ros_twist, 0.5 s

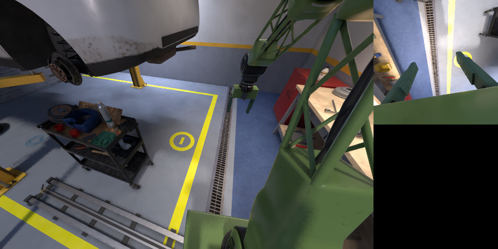R 626 2 1237, 0 0 -100, 0 100 0, 93. Base. Head 8 42. Camera 23 206 1644, 74 10 -67, 14 -99 0

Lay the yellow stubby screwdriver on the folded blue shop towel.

twist: {linear: {x: 0.000, y: 0.000, z: -0.098}, angular: {x: 0.00, y: 0.00, z: 0.00}}
gripper: {position: 0.093}
cmd_vel: {linear: {x: 0.000, y: 0.000}, angular: {z: 0.000}}
head: {pan: 0.00, tilt: 0.00}
